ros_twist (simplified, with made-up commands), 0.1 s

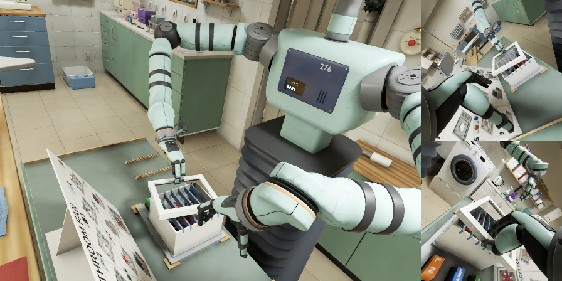R 402 -133 993, 7 25 -97, 25 94 26, 8, tips 15 29 104, 17 49 104, 3 49 103. L 506 151 1105, 0 0 -100, -9 100 0, 81, tips 13 10 103, 18 -89 104, 3 -90 105. Base. Camera 797 367 1512, -62 -60 -51, -75 65 14

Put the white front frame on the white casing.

right_twist: {linear: {x: 0.006, y: -0.004, z: 0.000}, angular: {x: 0.05, y: -0.01, z: -0.63}}
right_gripper: {position: 0.000}
right_thumb: {thumb_x: 0.000, thumb_y: 0.000, thumb_z: 0.000}
right_index: {index_x: 0.000, index_y: 0.000, index_z: 0.000}
right_middle: {middle_x: 0.000, middle_y: 0.017, middle_z: 0.013}
left_twist: {linear: {x: 0.000, y: 0.000, z: 0.000}, angular: {x: 0.00, y: 0.00, z: 0.00}}
left_gripper: {position: 0.081}
left_thumb: {thumb_x: 0.000, thumb_y: 0.000, thumb_z: 0.000}
left_index: {index_x: 0.000, index_y: 0.000, index_z: 0.000}
left_middle: {middle_x: 0.000, middle_y: 0.000, middle_z: 0.000}
cmd_vel: {linear: {x: 0.000, y: 0.000}, angular: {z: 0.00}}
